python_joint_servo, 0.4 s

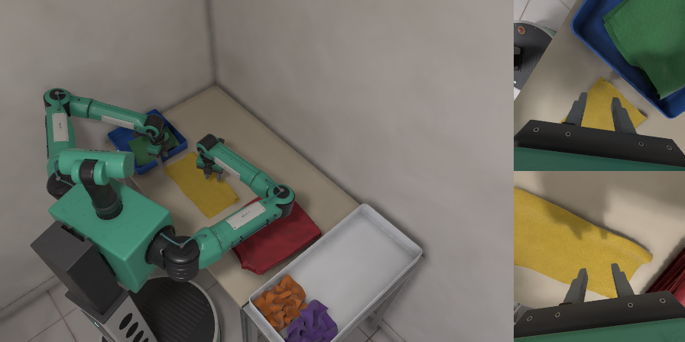R joints 81 21 -87 103 -99 92 65, 523 -10 97, 0 -1 -100, 28 -96 1, 40. L joints 101 53 -112 120 -91 75 -12, 493 245 92, 0 0 -100, 97 23 -1, 41. Torso joints 617. Base. Camera -297 -754 1543, 52 33 -79, 53 -85 0
right.servo_j([1.413, 0.363, -1.517, 1.798, -1.721, 1.605, 1.142])
right.gripper.move(0.040)
left.servo_j([1.763, 0.930, -1.962, 2.086, -1.585, 1.308, -0.208])
left.gripper.move(0.041)
torso.move(0.617)
base.move(0.000, 0.000, 0.000)

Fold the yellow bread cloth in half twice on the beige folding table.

right.servo_j([1.413, 0.346, -1.512, 1.755, -1.719, 1.608, 1.181])
left.servo_j([1.756, 0.933, -1.956, 2.084, -1.586, 1.311, -0.389])
